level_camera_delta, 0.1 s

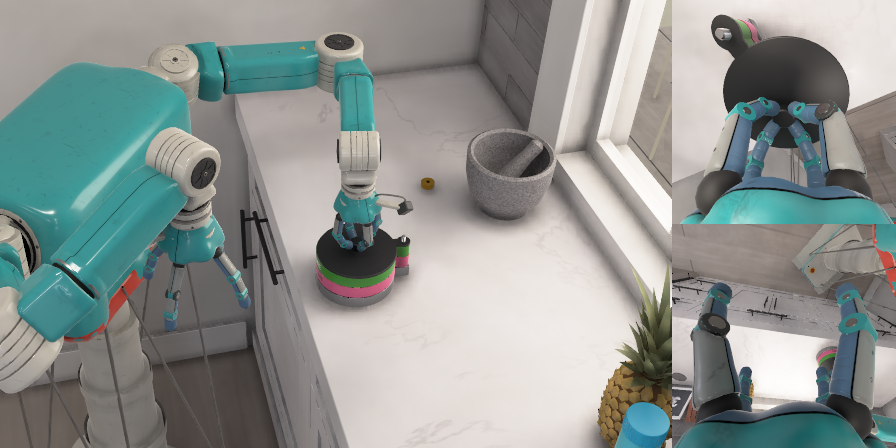R -171 923 928, 0 100 0, 35 0 94, 126, tips 0 -73 123, 72 0 123, 0 72 123, -72 0 123. L 65 1179 1312, 2 100 5, 45 3 -89, 17, tips 0 15 122, 15 0 123, 0 -15 122, -15 0 123. Base. Camera 1284, 1 66 75, 100 -2 0

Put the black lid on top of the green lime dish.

L500499500500500500487t500497499i495499498m500504498r504499498 B500500500
